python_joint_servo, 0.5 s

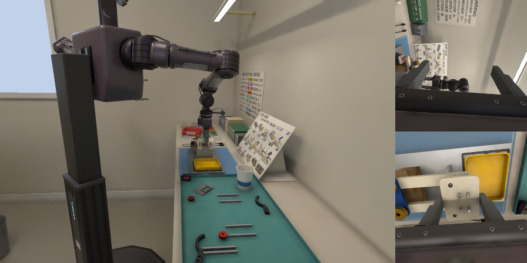R joints 84 43 -105 99 -71 -8 8, 457 -191 1007, 0 0 -100, -68 -73 0, 62. L joints 29 107 -82 121 46 34 -12, 429 305 1241, 71 -71 0, 0 0 100, 110. Torso joints 915. Base. Camera -413 -919 1349, 72 65 -26, 67 -74 2
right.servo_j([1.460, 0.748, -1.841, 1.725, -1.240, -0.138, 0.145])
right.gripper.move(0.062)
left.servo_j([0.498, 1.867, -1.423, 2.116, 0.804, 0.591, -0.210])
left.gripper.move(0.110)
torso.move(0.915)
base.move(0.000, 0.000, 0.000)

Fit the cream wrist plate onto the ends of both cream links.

right.servo_j([1.444, 0.744, -1.847, 1.711, -1.223, -0.147, 0.134])
right.gripper.move(0.056)
